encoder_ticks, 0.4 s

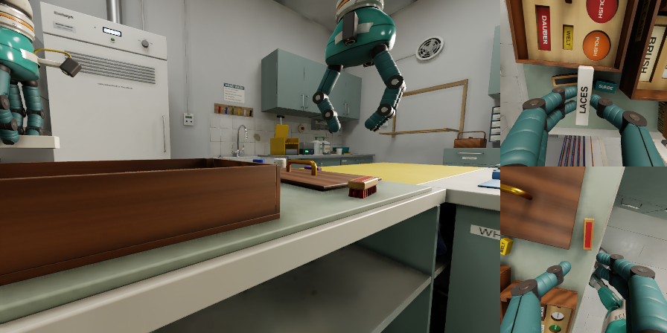R joints 128 80 -72 112 -68 99 24, 455 -211 986, 0 0 -100, -77 -64 0, 37, tips 0 -28 146, 12 26 146, -12 26 146. L joints 113 81 -61 95 -79 105 -114, 529 305 967, 0 1 -100, -92 -40 -1, 15, tips 0 16 145, 12 -16 147, -12 -16 146. Torso joints 357. Base. Camera 182 -13 943, 99 -14 -9, -14 -99 0
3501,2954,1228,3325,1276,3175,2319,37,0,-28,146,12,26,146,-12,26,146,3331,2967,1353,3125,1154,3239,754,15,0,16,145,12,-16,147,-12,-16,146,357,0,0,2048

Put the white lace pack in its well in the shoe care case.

3508,2955,1231,3323,1280,3181,2320,36,0,-27,146,12,26,146,-12,26,146,3365,2989,1348,3297,1224,3216,919,0,0,5,141,12,-7,144,-12,-8,144,353,0,0,2048
